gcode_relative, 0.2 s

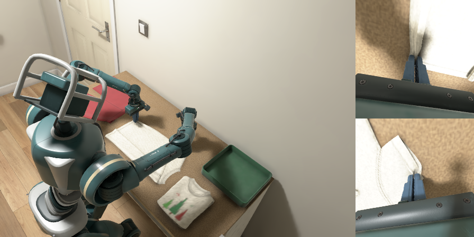R 599 -93 15, 0 1 -100, 100 5 0, 2. L 498 218 15, 1 -1 -100, -100 -5 -1, 4. Base. Camera -199 -705 1097, 56 48 -67, 71 -70 9

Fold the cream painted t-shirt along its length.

T1 G91 G1 X0.0 Y0.0 Z0.0 A0.0 B0.0 C0.0 S0.0
T2 G91 G1 X0.0 Y0.0 Z0.0 A0.0 B0.0 C0.0 S5.8
